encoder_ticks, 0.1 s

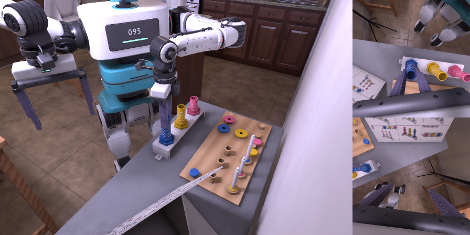R joints -27 127 40 111 -57 85 -139, 393 -299 247, 0 0 -100, 0 -100 0, 128. L joints 94 12 -88 94 95 -93 -51, 417 -4 137, -1 0 -100, -73 68 1, 30. Torso joints 380. Base. Camera 960 -245 626, -69 36 -62, 46 89 0
1738,3494,2502,3310,1396,3011,461,128,3122,2190,1050,3117,3127,989,1468,30,380,0,0,2048

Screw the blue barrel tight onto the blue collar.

1738,3494,2502,3309,1397,3011,461,128,3119,2192,1052,3121,3122,991,1417,0,380,0,0,2048
